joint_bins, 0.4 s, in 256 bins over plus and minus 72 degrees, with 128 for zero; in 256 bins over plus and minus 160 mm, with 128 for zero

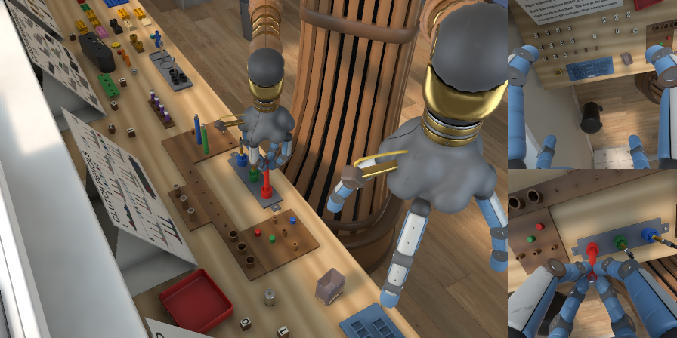R joints -41 2 15 90 -1 -92 -150, 509 -26 137, 0 0 -100, -100 8 0, 10, tips 0 -15 179, 15 0 179, 0 15 179, -15 0 179. L joints 7 51 3 62 -2 -113 80, 849 360 480, 0 0 -100, 0 -100 0, 195, tips 0 110 179, 110 0 179, 0 -110 179, -110 0 179. Torso joints 632. Camera 1302 361 1020, -61 -33 -72, -45 89 -2

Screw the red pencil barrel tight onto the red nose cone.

128 128 128 128 127 128 186 0 128 129 127 126 128 127 128 127 127 130 128 127 128 128 128 128 128 128 128 255 128 128 128 128 128 128 128 128 128 128 128 128 128
